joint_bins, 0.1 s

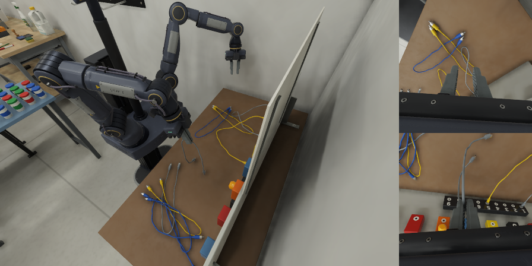R joints -34 10 -15 99 -20 59 10, 462 -143 1113, 32 8 -94, -25 97 0, 3. L joints 59 9 24 87 -3 73 -93, 378 464 1057, 16 -24 -96, 83 56 0, 25. Torso joints 513. Base. Camera 753 -469 1652, -39 53 -76, 85 53 -6

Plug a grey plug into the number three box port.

137 130 124 131 131 121 116 0 128 128 128 128 128 128 128 57 128 128 128 128
